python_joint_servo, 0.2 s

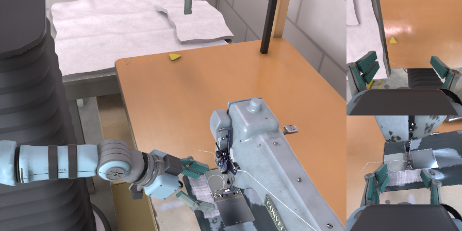R joints -3 13 83 16 -29 4, 465 -287 782, 79 0 -62, -8 -99 -11, 80. L joints 63 0 42 0 -105 0, 552 212 977, 0 0 -100, 0 -100 0, 120. Torso joints 409. Camera 269 -779 1442, 19 73 -65, 97 -25 0
right.servo_j([-0.053, 0.221, 1.455, 0.275, -0.498, 0.077])
right.gripper.move(0.080)
left.servo_j([1.105, 0.000, 0.736, 0.000, -1.841, -0.001])
left.gripper.move(0.120)
torso.move(0.409)

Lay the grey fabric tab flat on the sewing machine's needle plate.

right.servo_j([-0.028, 0.238, 1.416, 0.307, -0.489, 0.057])
left.servo_j([1.108, -0.001, 0.729, -0.001, -1.838, 0.000])
